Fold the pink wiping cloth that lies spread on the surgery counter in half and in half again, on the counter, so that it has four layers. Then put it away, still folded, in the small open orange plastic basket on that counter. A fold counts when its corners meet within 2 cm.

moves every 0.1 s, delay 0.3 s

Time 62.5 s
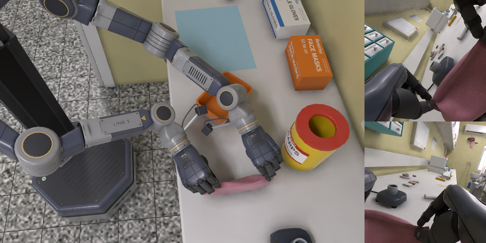C561 R526701313558574467515450415001t515527624i518543622m507544566r490542559l478541554e422660321 L561704321545580460485550585000t514462626i517449626m507456567r490458559l478459554e486680423

hold
hold
hold
hold
hold
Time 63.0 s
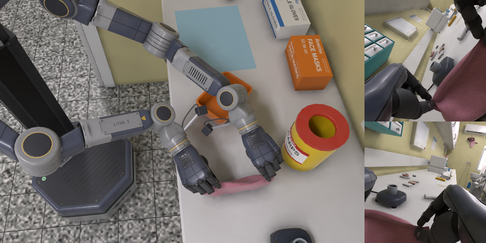C561 R526701313558574467515450415001t515527624i518543622m507544566r490542559l478541554e422660321 L561704321545580460485550585000t514462626i517449626m507456567r490458559l478459554e487680423

hold
L498499500
hold
hold
hold
hold
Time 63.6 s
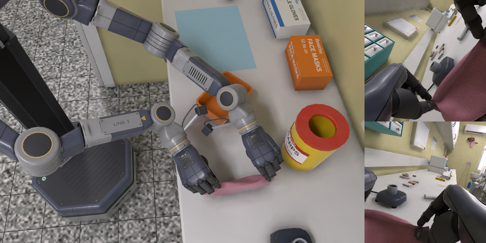C561 R526701313558574467515450415001t515527624i518543622m507544566r490542559l478541554e422660321 L561704321545580460485550585000t514462626i517449626m507456567r490458559l478459554e487680423

hold
hold
hold
hold
hold
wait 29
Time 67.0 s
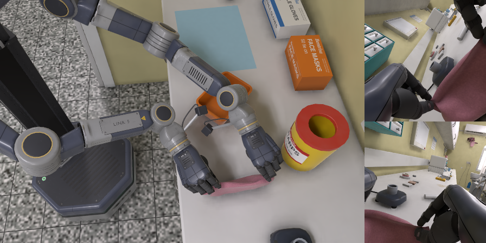C561 R526701313558574467515450415001t515527624i518543622m507544566r490542559l478541554e422660321 L561704321545580460485550585000t514462626i517449626m507456567r490458559l478459554e487680423

hold
R498502502 L497501502
R496505505500501499500 L496503504500501499500
R495507508 L495505507
R494507509 L494506509501501500500e498503507
R493508510501500500500 L493508510e499502508
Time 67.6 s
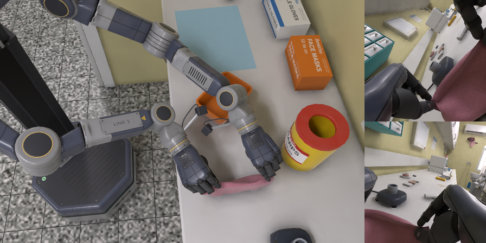C561 R526702313558574467515450414001t515527624i518543622m507544566r490542559l478541554e422660321 L561705321545580460485550585000t514462626i517449626m507456567r490458559l478459554e486680423

R493509511502500501500 L493508510502500501500e498503508
R493510510504501501500 L493508509504501501500
R493510509506501501500e501502503 L493507508506501501500
R493511508507501501500e500502501 L493507506507501501500
R494510507507502501500e499503502 L493507506508501501500
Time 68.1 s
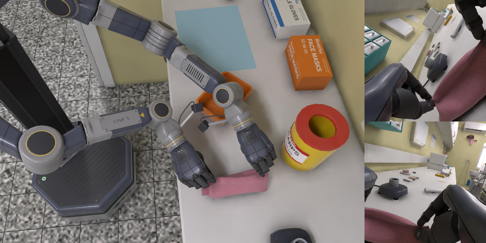C561 R523707319557575468514452413001t515527624i518543622m507544566r490542559l478541554e422663323 L559710326544581462486548587000t514462626i517449626m507456567r490458559l478459554e485683428

R494508505507502501500e499503501 L495505505507501501500
R496505504506501501500 L496503503506501501500
R497503502504500500500
hold
R498499500500500500500
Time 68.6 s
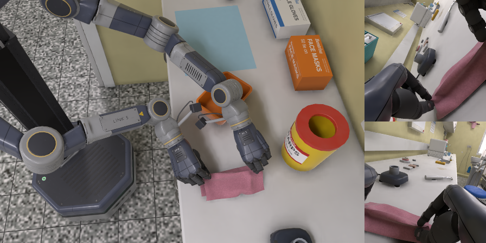C561 R521713323555580476512464408001t515527624i518543622m507544566r490542559l478541554e422664324 L556714330542586472487537592000t514462626i517449626m507456567r490458559l478459554e486681431

hold
hold
hold
hold
hold
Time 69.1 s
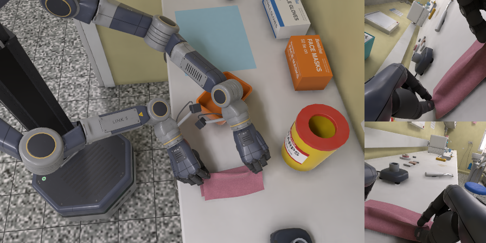C561 R520714323555580478512466407001t515527624i518543622m507544566r490542559l478541554e422665323 L556714330541587473487535593000t514462626i517449626m507456567r490458559l478459554e487680430

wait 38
R498500501501500500500 L498500502501500499500
R497502502503500500500 L496501503503500500500
R495504503504500500500 L495501504504500500500
R495504504504499500500 L495502505504499500500
R495504505504499501500 L495503506504499501500
R495505505504499501500 L495503505504500501500
R496504503503500500500 L496502504504500500500
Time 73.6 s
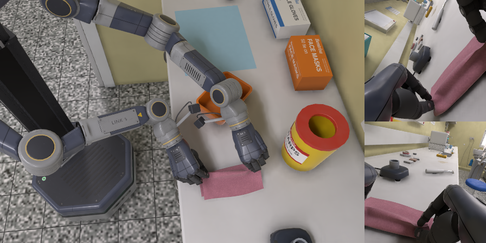C561 R520715325555581481513470406001t515527624i518543622m507544566r490542559l478541554e421665323 L555715332541588477487531594000t514462626i517449626m507456567r490458559l478459554e487680431

R497503502503500500500 L497502503
L498501502501500500500
hold
hold
L498498500
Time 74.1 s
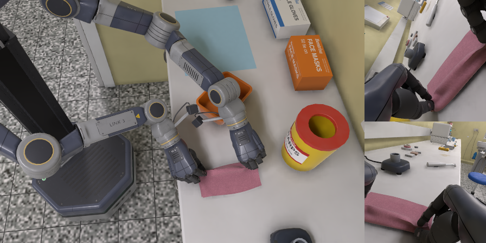C561 R518717327554583487514476404001t515527624i518543622m507544566r490542559l478541554e420667321 L554717334541590482486525596000t514462626i517449626m507456567r490458559l478459554e487679432

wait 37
Rt500502500i499503502m500500502r500499502l501500501 Lt502492498i501504499m500500501r500501502l500500501
Rt500503500i498512503m500500505r500498503l501499504 Lt501500499i499496500m500500504r500500502l501501504
Rt500503500i497518502m500500506r500498504l500500503 Lt501506499i498489501m500500506r500503504l500500503
Rt500502500i498516501m500500506r500498503l500500503 Lt501507499i498486501m500500506r500502504l500500503
Rr500500502l500500502 Li498486500l500500502
Rr500500502 Li499493499r500500502
Lt500501500i500500499
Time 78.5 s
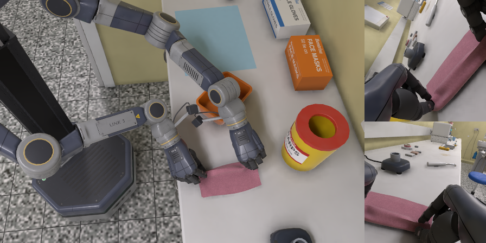C561 R518717327554583487514476404003t515530624i517552626m507544571r490540562l479540557e420667321 L553717334540590482486525596000t514463625i516447626m507457571r490459562l479460556e487679432

Rr500501502l500499501 Lr500499501l500501501
Lr500499501
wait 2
R498495501t500492500i500509500 L498495501t500506500i500494500
R498490502t500486500i500515500 L498490502t500514500i500486500
R497485502 L498485502501500500500
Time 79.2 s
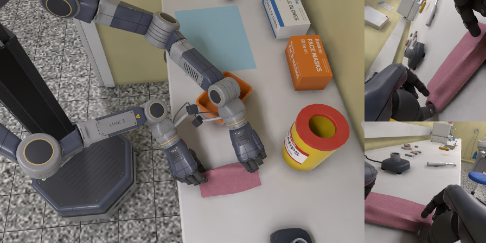C561 R518717327554583487514476404007t515530624i516562625m507544575r490540566l478539559e420667321 L553717334540590482486525596008t515469625i515437626m507456574r490460566l478461559e487679432

R495481500501500500500t500493500 L498484500502500500500
R491477497503500500500e497489485 L499483498504500501500
R486476494505500501500 L499483496506499501500
R479478490503498501500 L497484496506498502500
R472481485501497501500 L495486496504496503500e507484493
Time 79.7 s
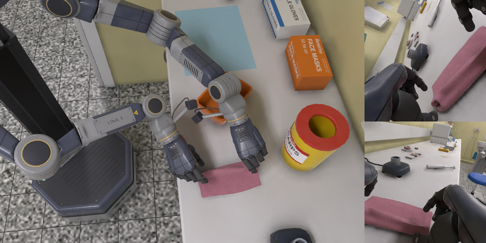C561 R517712328554583488514476404028t515518624i515577625m507544575r490540566l478539559e420665319 L553712335540590484486524596027t515482625i515424626m507456574r490460566l478461559e488677433

R467485480500495502500 L495488497502492504500
R464487477499492503500e469496461 L495490497501489505500
R460488475499491503500e463494460 L495493496500487506500
R458488474499491503500e458494462 L495494496500485506500
R458488475500492504500e456494466 L494495496500483506500
